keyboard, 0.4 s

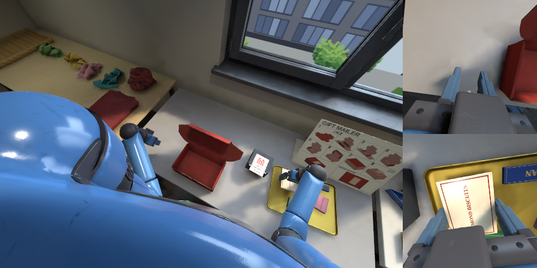R 489 852 231, 5 99 14, 94 0 -33, 89. L -256 737 418, 18 93 33, 88 0 -48, 34. Base. Camera 1661, 0 85 53, 100 0 0

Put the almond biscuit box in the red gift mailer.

R> a28 r43 s13 e1 x6
